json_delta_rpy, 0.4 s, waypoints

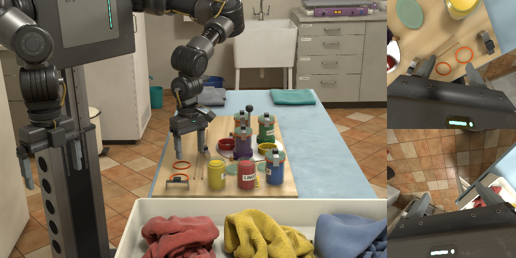R 499 -397 1067, 0 0 -100, 0 100 0, 110. L 460 83 941, 0 1 -100, -19 -98 -1, 72. Base. Camera 1370 -865 1522, -64 68 -36, 74 68 -4

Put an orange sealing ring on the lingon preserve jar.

{"right": {"position": {"x": 0.1, "y": 0.2, "z": 0.1}}, "left": {"position": {"x": -8.8, "y": -43.8, "z": -43.6}, "rotation": {"roll": -0.2, "pitch": 0.0, "yaw": 11.0}}, "base": {"forward": 0.1, "left": 0.0, "turn_left": 0.0}}
